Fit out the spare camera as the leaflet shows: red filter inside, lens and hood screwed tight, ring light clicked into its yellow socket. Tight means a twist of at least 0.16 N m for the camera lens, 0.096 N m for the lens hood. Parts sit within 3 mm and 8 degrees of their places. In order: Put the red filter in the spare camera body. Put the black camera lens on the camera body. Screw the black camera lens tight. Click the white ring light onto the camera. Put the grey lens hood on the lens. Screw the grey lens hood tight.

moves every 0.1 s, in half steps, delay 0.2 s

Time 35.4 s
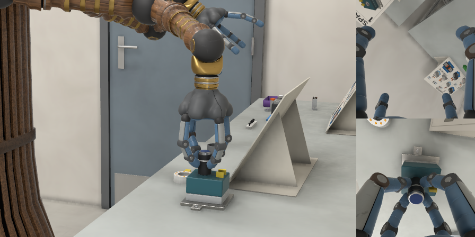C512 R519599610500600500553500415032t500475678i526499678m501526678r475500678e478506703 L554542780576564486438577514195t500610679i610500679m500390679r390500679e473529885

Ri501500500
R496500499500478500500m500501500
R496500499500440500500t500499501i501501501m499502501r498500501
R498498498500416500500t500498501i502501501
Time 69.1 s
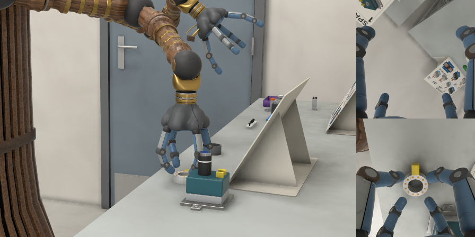C512 R507617652499600500551500414067t500456678i543500678m500543679r457500679e466510741 L554542780576564486438577515195t500610679i610500679m500390679r390500679e474529884

R498512498
R498504498
R498500498
hold
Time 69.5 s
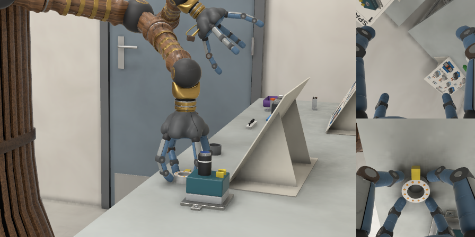C512 R507621652500600500551500414069t500456679i544500679m500545679r456500679e466514741 L554542780576564486438577514195t500610679i610500679m500390679r390500679e474529885

hold
Rt500505500i495500500m500495500r506500500
Rt500511500i489500500m500489500r512500500
Rt500512500i488500500m500488500
Rt500503499i494500498m500495498r506500498
Rt500511495i482500492m500482492r519500491
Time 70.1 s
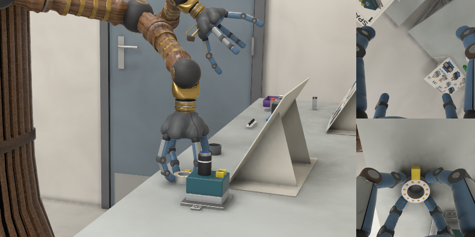C512 R507621652500600500551500414056t500463679i538500679m500539679r462500679e466514741 L554542780576564486438577514195t500610679i610500679m500390679r390500679e474529885

Rt500521488i468500482m500468482r533500481
Rt500527485i462500477m500463478r539500476
Ri461501477m500462478r539500477
Rt500526486r539500477
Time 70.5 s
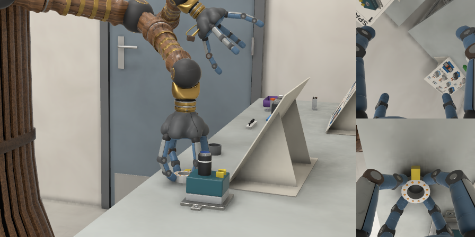C512 R507621652500600500551500414049t500466677i535500678m500535677r466500678e466514741 L554542780576564486438577514195t500610679i610500679m500390679r390500679e474529885

hold
Ri461500477
R498486498
R498464498
R498444498500490500500
R498434498500474498500
R501434496499454496500
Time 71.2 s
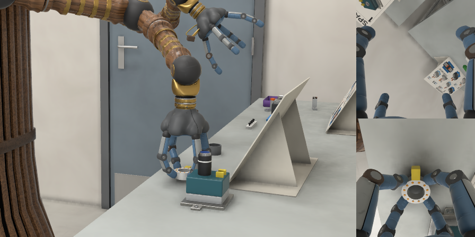C512 R507617652500600500551500414049t500466677i535500678m500535677r466500678e466512741 L554542780576564486438577515195t500610679i610500679m500390679r390500679e474529885

R502442491497434496500e499488504
R506450489495422495500e498500502
R509458484494418493500
R511462482493418495500
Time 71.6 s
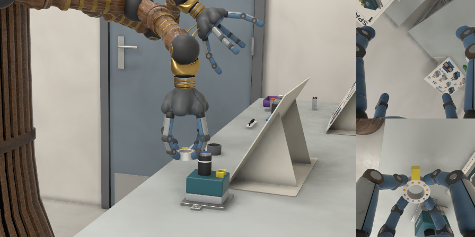C512 R508603651503600499577497437049t500466677i535500678m500535677r466500678e466506744 L554542780576564486438577514195t500610679i610500679m500390679r390500679e474529885

R512466479491420496500
R512470479491420496500
R510472478491420496500e504516489
R510474478489420496500
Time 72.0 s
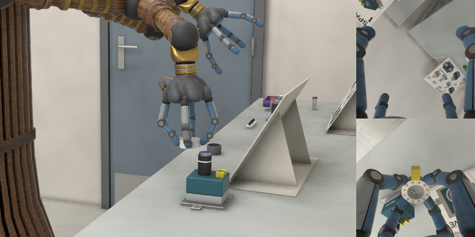C512 R511595647508600497600492495049t500466677i535500678m500535677r466500678e466505744 L554542780576564486438577514195t500610679i610500679m500390679r390500679e474529884

R510476478487420497500
R509476476485420497500
R507476476485420499500
R505476476486420501500
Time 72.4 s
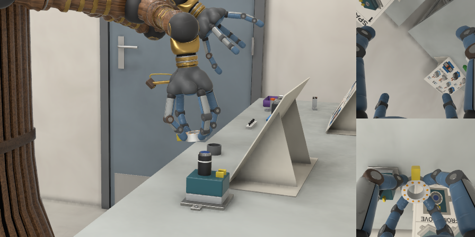C512 R514589643513599495583492556049t500466677i535500678m500535677r466500678e466508742 L554542780576564486438577515195t500610679i610500679m500390679r390500679e474529885

R503476475486420501500e505524483
R503476475486420503500
R503476475487420507500m499462478r538499477
R501476475487420507500
